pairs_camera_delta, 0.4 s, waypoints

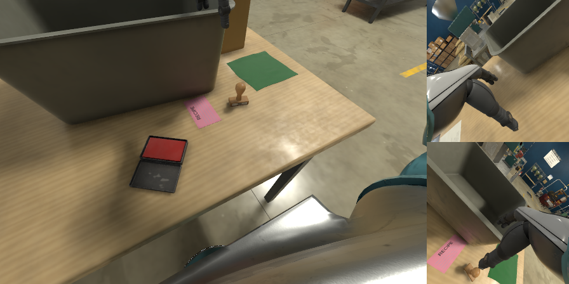R -2 -275 367, 0 57 82, -45 -73 51, 93, tips 15 -7 124, 21 100 126, 4 101 125. L -435 -30 213, 0 57 82, 45 73 -51, 96, tips 15 12 123, 21 -106 124, 4 -106 125. Head -27 55. Camera 401, 0 -57 -82

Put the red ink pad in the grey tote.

R: position x=-11 y=-2 z=-39 rotation rx=+1.5 ry=-8.4 rz=-10.3 grip=-1 thumb thumb_x=+0 thumb_y=+0 thumb_z=+0 index index_x=+0 index_y=+0 index_z=+0 middle middle_x=+0 middle_y=+1 middle_z=+0 | L: position x=+0 y=+0 z=+0
